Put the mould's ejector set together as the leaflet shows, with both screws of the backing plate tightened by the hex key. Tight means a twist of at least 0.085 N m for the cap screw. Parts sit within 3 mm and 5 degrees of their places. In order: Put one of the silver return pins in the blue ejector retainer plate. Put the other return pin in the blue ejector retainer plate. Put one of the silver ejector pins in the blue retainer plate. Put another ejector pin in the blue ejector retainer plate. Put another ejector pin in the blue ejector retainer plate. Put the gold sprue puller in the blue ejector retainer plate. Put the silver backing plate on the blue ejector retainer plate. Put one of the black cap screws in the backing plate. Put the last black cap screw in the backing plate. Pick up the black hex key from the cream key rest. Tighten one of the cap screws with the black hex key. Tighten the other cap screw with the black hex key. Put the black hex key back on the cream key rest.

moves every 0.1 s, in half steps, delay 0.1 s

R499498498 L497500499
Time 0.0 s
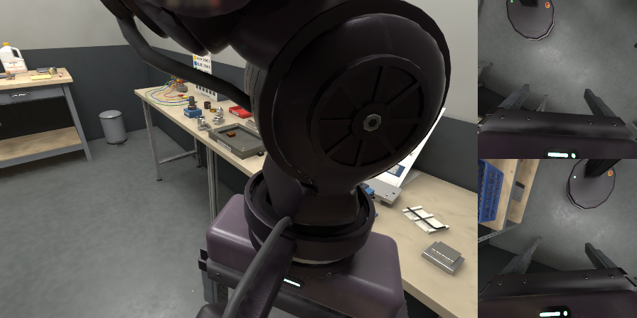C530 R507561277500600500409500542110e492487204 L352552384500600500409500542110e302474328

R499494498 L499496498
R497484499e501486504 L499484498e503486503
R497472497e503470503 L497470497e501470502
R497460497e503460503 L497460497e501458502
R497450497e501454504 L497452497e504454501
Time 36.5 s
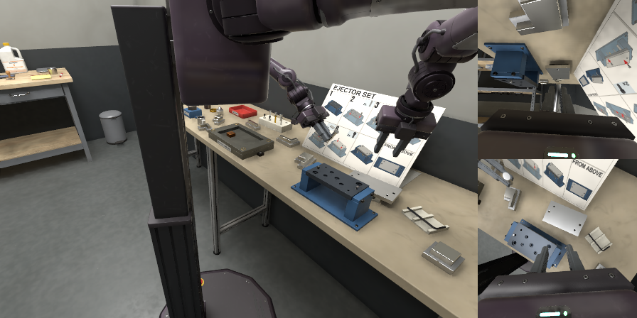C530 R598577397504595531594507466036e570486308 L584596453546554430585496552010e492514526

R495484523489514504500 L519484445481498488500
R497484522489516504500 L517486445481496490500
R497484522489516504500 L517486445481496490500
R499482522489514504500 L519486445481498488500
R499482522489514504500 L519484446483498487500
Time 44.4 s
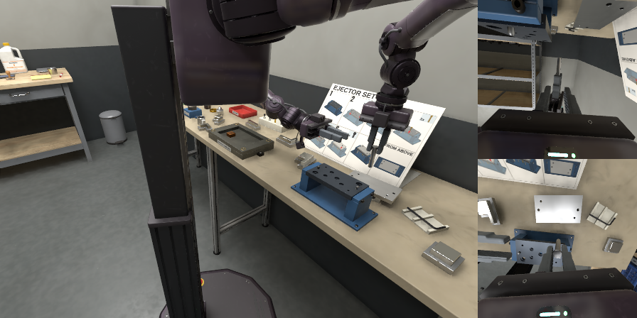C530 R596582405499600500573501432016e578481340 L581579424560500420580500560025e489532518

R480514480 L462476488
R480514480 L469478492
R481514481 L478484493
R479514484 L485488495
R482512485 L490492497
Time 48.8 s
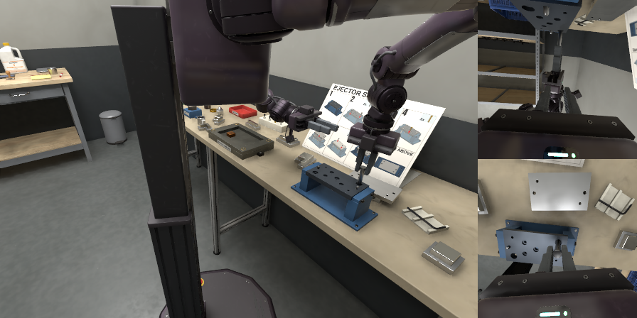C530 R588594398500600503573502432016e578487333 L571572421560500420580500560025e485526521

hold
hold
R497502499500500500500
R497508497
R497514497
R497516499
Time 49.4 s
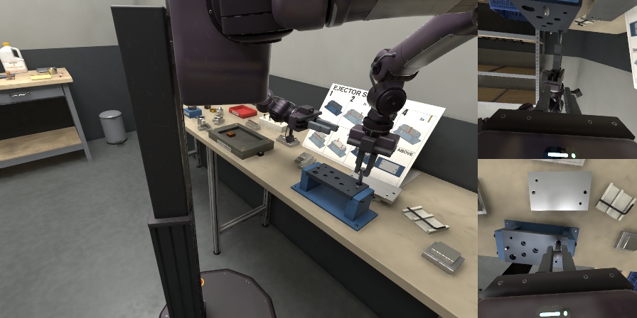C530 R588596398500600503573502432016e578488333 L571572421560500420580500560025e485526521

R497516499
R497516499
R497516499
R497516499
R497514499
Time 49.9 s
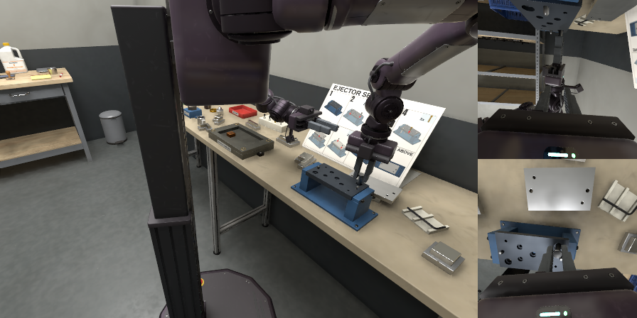C530 R588601398500600503573502432016e579491334 L571572421560500420580500560025e485526521

R497512499
R497508499
R497504499
hold
hold
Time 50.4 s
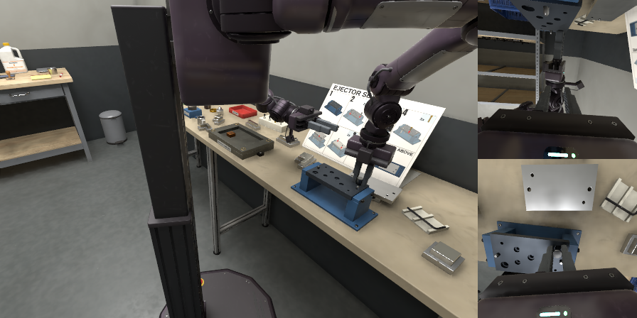C530 R588604398500600503573502432016e579493335 L571572421560500420580500560025e485526521

hold
R497500499500500500515
R497500499500500500510
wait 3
R497498497
hold
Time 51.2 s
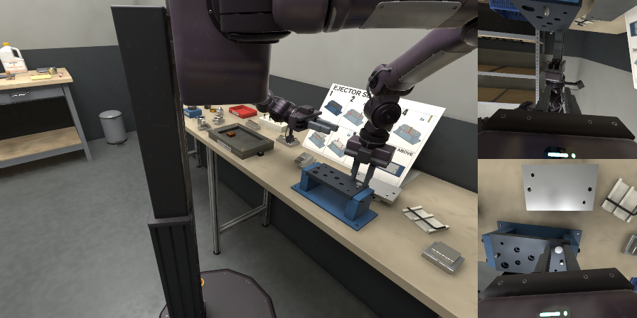C530 R588604398500600503573502432026e579493335 L571572421560500420580500560025e484526521

hold
hold
hold
hold
R499490498 L496502518506500504506
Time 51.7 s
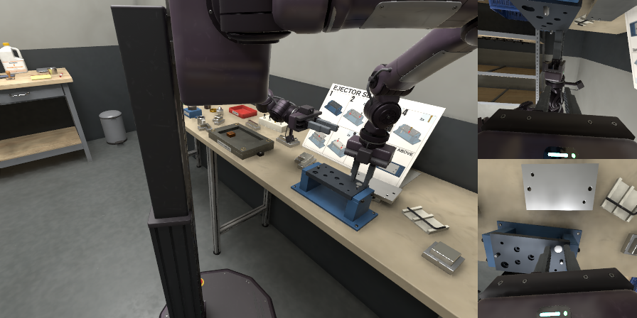C530 R588604398500600503573502432026e579493335 L571572421560500420580500560025e484526521

R499480498 L494508543513500508500
R497468499504496501500 L492512568520500514500
R498464494509490501500 L494514589526500518500
R498470484515486501500 L492516598528500520500
R499482475518484502500 L490516597528500520500
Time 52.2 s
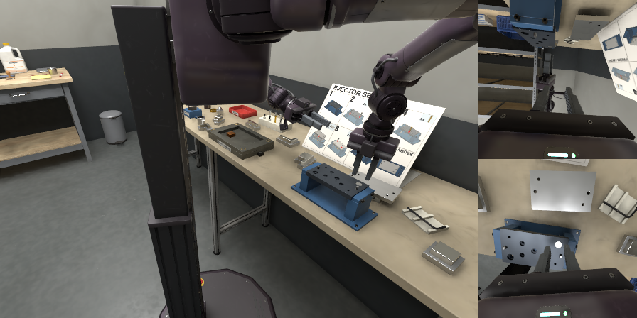C530 R588597398499600507576505436026e578489331 L570575439559521422580500560031e482511527

R503492471518482502500 L488518598528500520500
R501500474520482502500 L489518600529500522500
R500502477520482502500 L492516603527500522500
R500502477520482502500 L492514603526500520500
R500502477520480502500 L490516603528502520500
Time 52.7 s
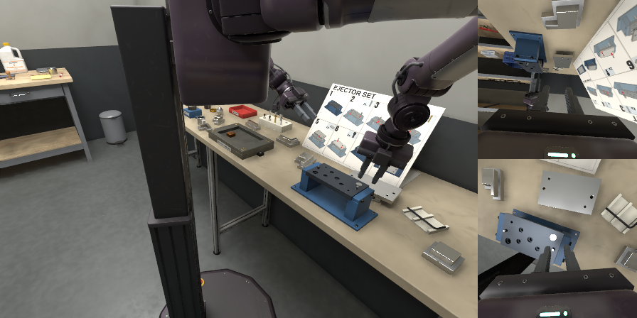C530 R589596391495597524586517451026e573489315 L568580468551552431580500560031e480489529

R499502475520480503500 L489518601528502520500
R499502475520482503500 L491518601529500522500
R499502475518482502500 L491516601529500522500
R499502475518482502500e482520468 L487516602528500520500
R498500477520482502500e483516470 L485518601528500520500
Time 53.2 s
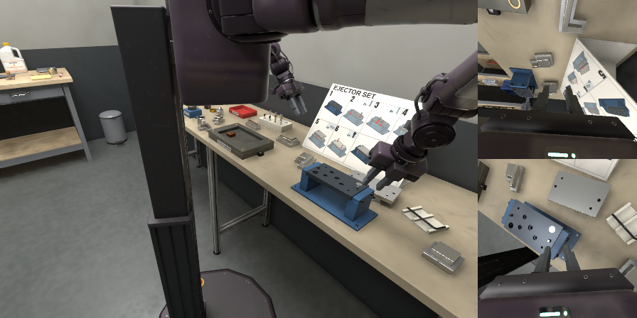C530 R589597385486591540592526472026e568490303 L565585497538577449580500559031e479481528

R498500477520482502500e486510479 L485516601529500522500
R500500477520482502500 L487514602529500522500
R500500477520482502500 L488512604529500522500
R499502473518482502500e494514489 L486512603529500522500
R498504475518482502500e495524491 L485512601529500522500
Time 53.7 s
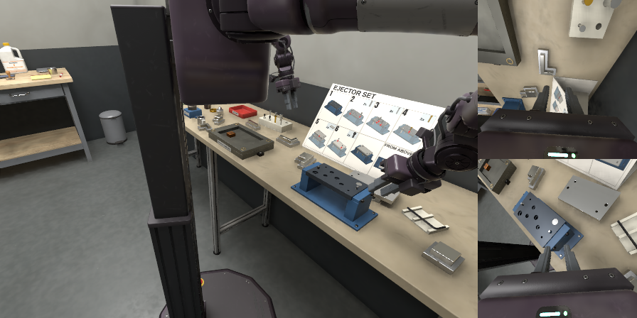C530 R589597379477582553595531494026e563494297 L562589526521594472580500560031e481489529

R496506476520482502500 L484510599528500520500e535586496
R494512477520480502500 L485512596528500518500e542564493
R493516481520480502500 L489516595525502517500
R489524487518482504500 L490530578518502515500
R487528492518482502500 L491540558515500512500
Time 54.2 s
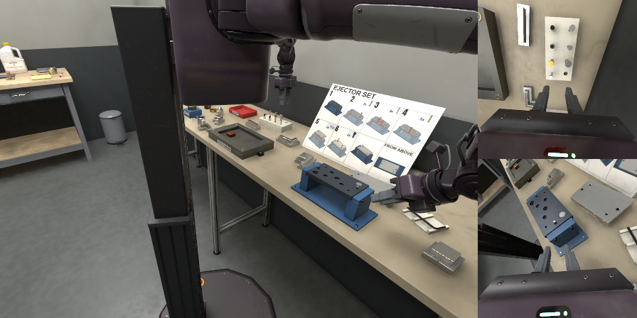C530 R588600374465571561593532517026e563498296 L559593554505600494580500560031e490507528

R485532493518482502500 L493544541511500507500
R485532493518484502500 L497540527
R487530492515486501500 L497530516
R487526494513488500500 L497522510
R490518495509490501500 L498514505
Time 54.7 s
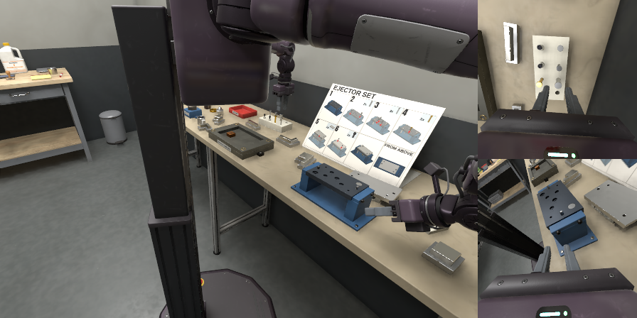C530 R585609372454560565589529536026e566505303 L558604563500600499580501560031e498515525

R492512494506494500500 L498508501
L497502499
hold
R499498498500500500500
hold
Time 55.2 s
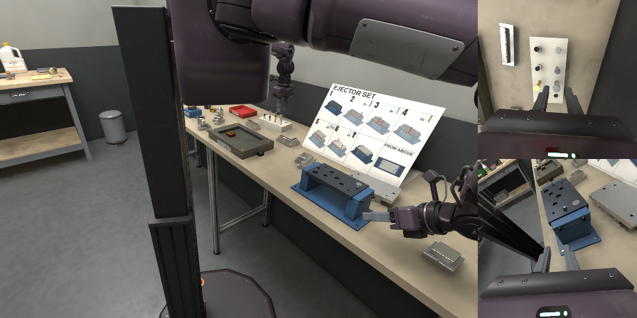C530 R584611372451557566587528540026e567508305 L558606564500600500580500560031e499516525

hold
R497500497
hold
R497500497
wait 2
L497502497
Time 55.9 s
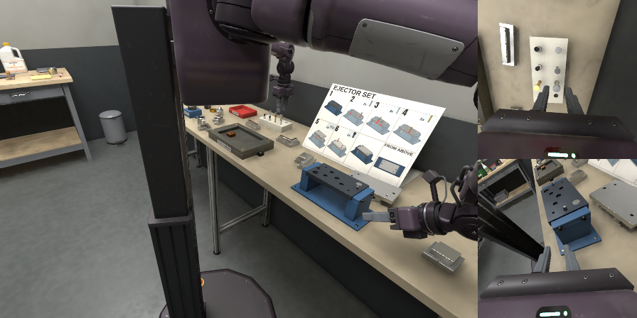C530 R584611371451557566587528540026e567508305 L558606564500600500580500560031e499516525

L497508497
L496512495
L497514492
L498516494
L497516497
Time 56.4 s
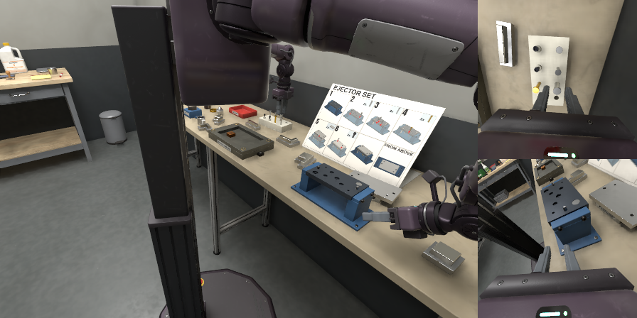C530 R584611372451557566587528540026e567508305 L558609564500600499580500560031e500517524

L499512496
L499510496
L497508497
L497504497
hold
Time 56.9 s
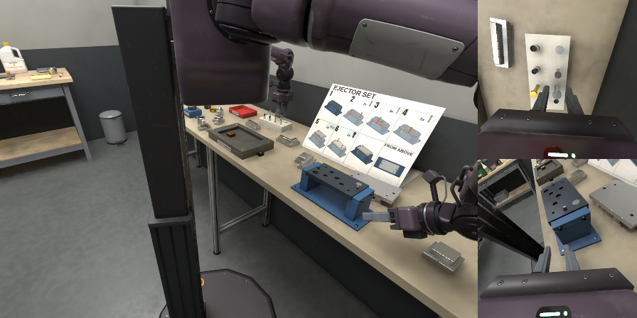C530 R584612372451557566587528540026e567508305 L558613564500600500580500560031e501519523

L499498496
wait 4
L496496495
hold
hold
hold
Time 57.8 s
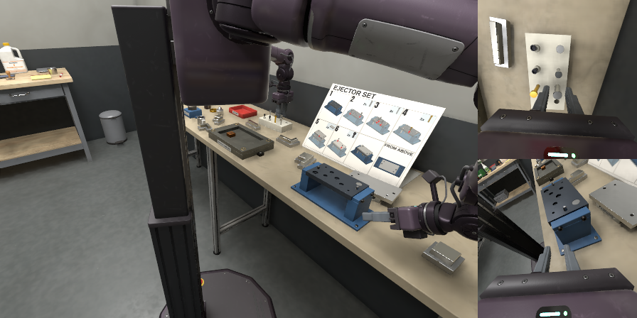C530 R584611372451557566587528540026e567508305 L558613564500600500580500560031e501519523

L497498497500500500468
hold
hold
hold
hold
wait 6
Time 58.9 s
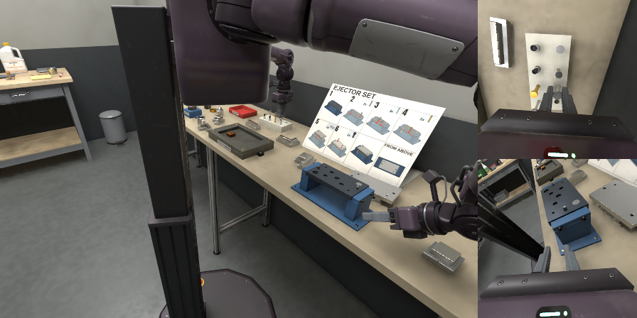C530 R584611372451557566587528540026e567508305 L558613564500600499580500560016e501519523

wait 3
L497492497
L497488497
L497484497
L497480497
L497478497
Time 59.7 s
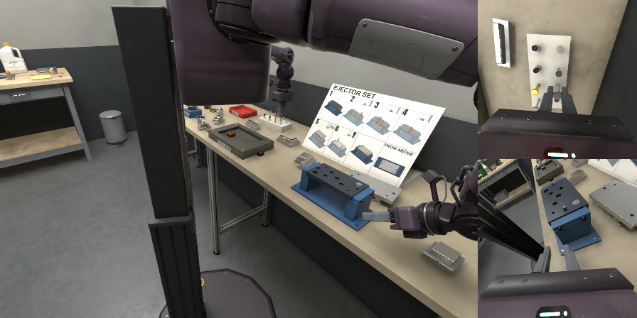C530 R584611372451557566587528540026e567508305 L558611564500600499580500560015e500518524

L497480497
L499480496
L497478497
L497478497
L497480497
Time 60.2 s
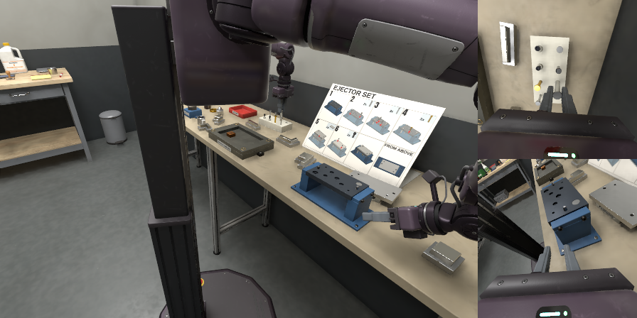C530 R584611372451557566587528540026e567508305 L558606564500600500580500560015e499516525

L499482496
L497484497
L497486497
L497490497
hold
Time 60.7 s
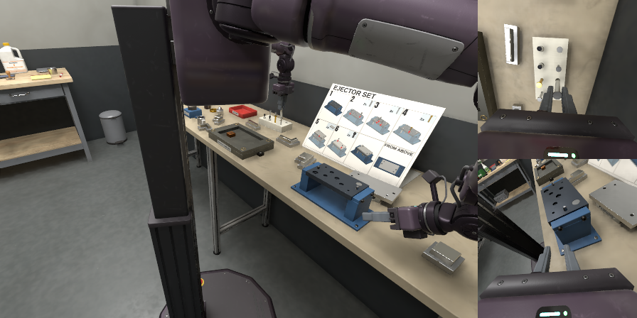C530 R584611372451557566587528540026e567508305 L558602564500600499580500560015e498514526

L497496497
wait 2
L499492496
L499486496
L497478497
L496470495
